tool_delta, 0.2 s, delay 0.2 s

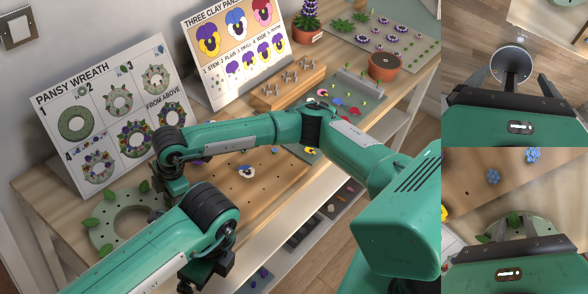R -83 979 741, 0 100 0, 53 0 -85, 37. L 8 787 420, 1 100 -1, 53 0 85, 110. Base. Camera 1019, 3 72 69, 100 -4 0

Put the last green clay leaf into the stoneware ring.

R503498480 L500500500 B500500500
